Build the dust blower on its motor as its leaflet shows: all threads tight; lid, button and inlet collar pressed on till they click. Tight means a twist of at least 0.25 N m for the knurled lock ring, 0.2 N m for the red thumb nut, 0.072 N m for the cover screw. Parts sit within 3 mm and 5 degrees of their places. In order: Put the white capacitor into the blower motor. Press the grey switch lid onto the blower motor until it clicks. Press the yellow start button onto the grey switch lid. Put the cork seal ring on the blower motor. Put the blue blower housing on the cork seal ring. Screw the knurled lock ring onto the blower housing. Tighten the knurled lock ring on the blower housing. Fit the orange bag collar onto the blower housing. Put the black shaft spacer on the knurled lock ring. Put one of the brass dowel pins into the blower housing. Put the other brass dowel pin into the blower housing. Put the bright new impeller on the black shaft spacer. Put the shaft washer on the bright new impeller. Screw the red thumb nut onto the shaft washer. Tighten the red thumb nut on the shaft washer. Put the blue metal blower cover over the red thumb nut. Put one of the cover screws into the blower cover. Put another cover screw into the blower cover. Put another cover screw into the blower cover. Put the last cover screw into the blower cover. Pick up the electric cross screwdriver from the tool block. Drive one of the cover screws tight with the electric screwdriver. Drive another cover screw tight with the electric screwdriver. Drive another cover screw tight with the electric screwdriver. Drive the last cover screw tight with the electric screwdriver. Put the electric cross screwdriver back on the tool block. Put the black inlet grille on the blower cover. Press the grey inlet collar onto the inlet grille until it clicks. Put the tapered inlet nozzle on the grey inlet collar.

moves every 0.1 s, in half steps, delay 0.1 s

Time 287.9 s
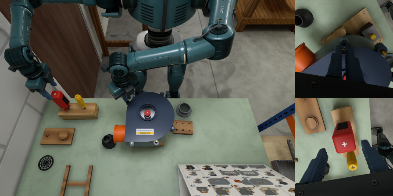C560 R393656344499600501497499600060e381592418 L477654336499600501578500563008e551587343

L502502499
hold
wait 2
L499502503
L499504503
L499508503
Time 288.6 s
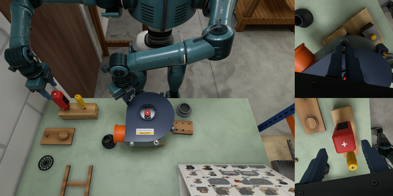C560 R393656344499600501497499600060e381592418 L478654336499600501578500563008e551587343

L498510501
L498510501
L500510500
L501510502
L500500500
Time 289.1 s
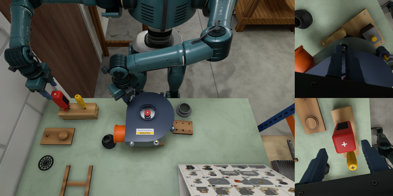C560 R393656344499600501497499600060e381592418 L477657336499600501578500563008e550588343

hold
hold
hold
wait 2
L500498500
L503494501
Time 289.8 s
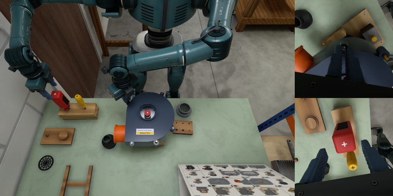C560 R393656344499600501497499600060e381592418 L477656336499600501578500563008e550588343

L503492501
L502496499
L501500497
L501502497
L501504497
